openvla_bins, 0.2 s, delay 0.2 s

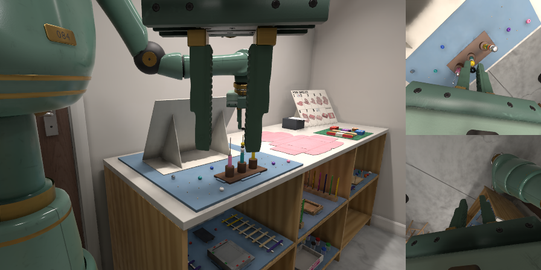R 19 -1 180, -1 97 22, -99 -3 10, 26. L 142 -34 827, 6 91 42, 97 6 -25, 13. Base. Camera 1142, 0 -97 -23

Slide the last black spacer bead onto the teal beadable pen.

128 128 128 128 128 128 59 128 130 128 128 128 128 25 128 128 128
